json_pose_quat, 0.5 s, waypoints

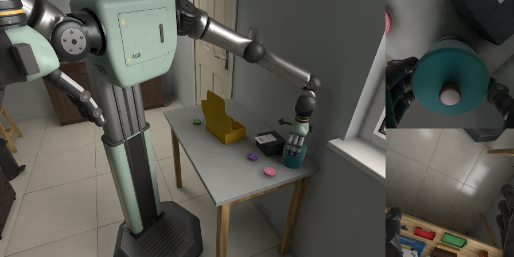R 411 -439 606, 0 0 -100, 0 100 0, 126, tips 0 -75 145, 23 74 147, 0 74 147, -23 74 147. L 547 482 102, 0 -1 -100, -11 99 -1, 91, tips 0 56 145, 23 -48 147, 0 -54 147, -23 -48 146. Base. Camera 770 -519 788, -56 64 -53, 77 64 -3
{"right": {"position": [0.411, -0.439, 0.606], "rotation": [0.001, 0.000, -1.000, 0.000], "gripper": 0.126, "thumb": [0.000, -0.075, 0.145], "index": [0.023, 0.074, 0.147], "middle": [0.000, 0.074, 0.147], "ring": [-0.023, 0.074, 0.147]}, "left": {"position": [0.547, 0.482, 0.102], "rotation": [0.001, -0.054, 0.999, -0.005], "gripper": 0.091, "thumb": [0.000, 0.056, 0.145], "index": [0.023, -0.048, 0.147], "middle": [0.000, -0.054, 0.147], "ring": [-0.023, -0.048, 0.146]}, "base": [0.000, 0.000, 0.000]}

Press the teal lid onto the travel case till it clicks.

{"right": {"position": [0.411, -0.440, 0.606], "rotation": [0.001, 0.000, -1.000, -0.001]}, "left": {"position": [0.547, 0.483, 0.082], "rotation": [0.001, -0.054, 0.999, -0.006], "gripper": 0.077, "thumb": [0.000, 0.017, 0.140], "index": [0.023, -0.024, 0.145], "middle": [0.000, -0.032, 0.147], "ring": [-0.023, -0.026, 0.144]}, "base": [0.000, 0.000, -0.001]}
